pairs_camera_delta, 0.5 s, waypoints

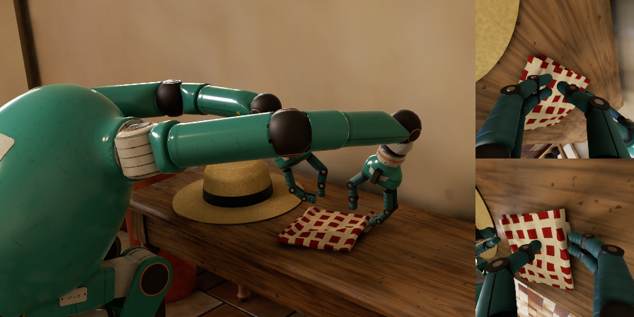R 289 119 1797, -26 80 54, 77 51 -37, 40, tips 0 -29 146, 12 28 147, -12 29 147. L 184 82 1871, 51 84 18, 86 -47 -19, 6, tips 0 12 146, 12 -11 147, -12 -11 147. Camera 1243, -8 -94 -34

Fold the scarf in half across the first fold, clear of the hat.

R: position x=-3 y=-8 z=-17 rotation rx=-4.3 ry=+18.3 rz=+5.7 grip=+61 thumb thumb_x=+0 thumb_y=-30 thumb_z=+0 index index_x=+0 index_y=+31 index_z=+0 middle middle_x=+0 middle_y=+30 middle_z=+0 | L: position x=+0 y=+0 z=+0 grip=+1 thumb thumb_x=+0 thumb_y=+0 thumb_z=+0 index index_x=+0 index_y=+0 index_z=+1 middle middle_x=+0 middle_y=+0 middle_z=+0
